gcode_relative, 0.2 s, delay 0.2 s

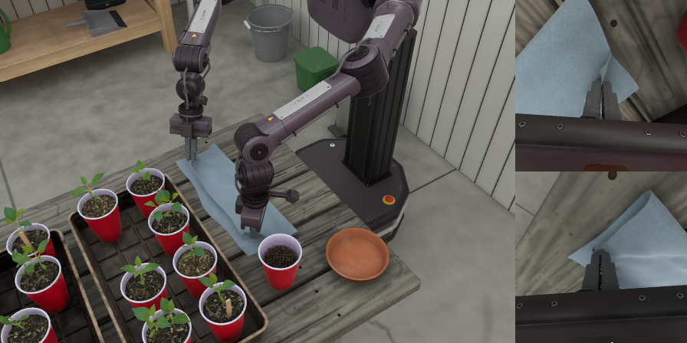R 637 60 23, 25 24 -94, -75 66 -3, 1. L 618 397 24, 6 0 -100, 66 75 4, 3. Camera 958 1092 1039, -32 -62 -72, -86 50 -5

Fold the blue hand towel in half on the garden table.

T1 G91 G1 X0.2 Y-0.3 Z0.0 A0.0 B0.0 C0.0 S13.4
T2 G91 G1 X-0.3 Y-0.2 Z-0.2 A0.0 B0.0 C0.0 S12.5
